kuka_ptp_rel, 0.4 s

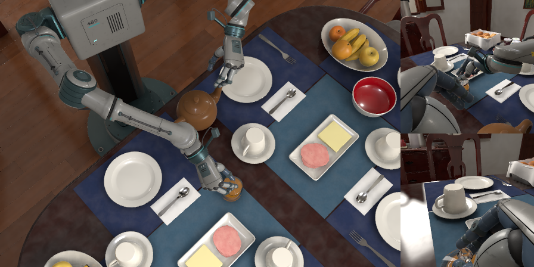R joints 102 -3 51 55 50 35 -59, 751 124 97, 34 55 -76, 91 -39 12, 12, tips 15 33 122, 23 60 122, 6 60 123, -8 29 66, -17 31 58. L joints 89 101 103 128 -50 -53 39, 453 226 232, 1 -61 -79, -99 13 -11, 54, tips 15 -13 122, 24 -83 123, 6 -82 122, -9 -31 78, -18 -32 70. Torso joints 705. Camera 1101 -125 1469, -37 16 -92, 47 88 -3

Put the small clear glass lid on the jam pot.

R: PTP_REL {A1 -0.33, A2 -0.09, A3 -0.11, A4 -0.21, A5 -0.32, A6 -0.15, A7 0.33}
R: GRIP(0.0)
L: PTP_REL {A1 -0.02, A2 -0.09, A3 -0.01, A4 -0.06, A5 -0.06, A6 0.01, A7 0.03}
L: GRIP(55.1)
